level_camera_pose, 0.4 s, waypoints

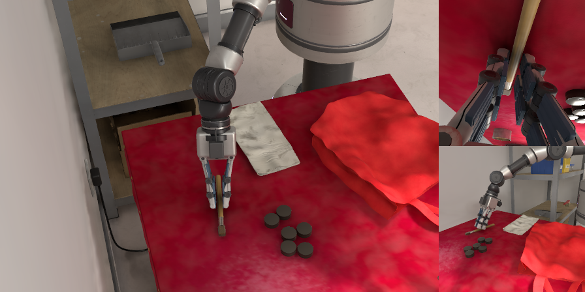R -51 1203 997, 1 87 -48, 100 0 1, 15. Camera 1233, -3 72 69, 100 4 0
R487801499501587452600500501015

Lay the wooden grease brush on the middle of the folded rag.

R487801499501587451600501504000
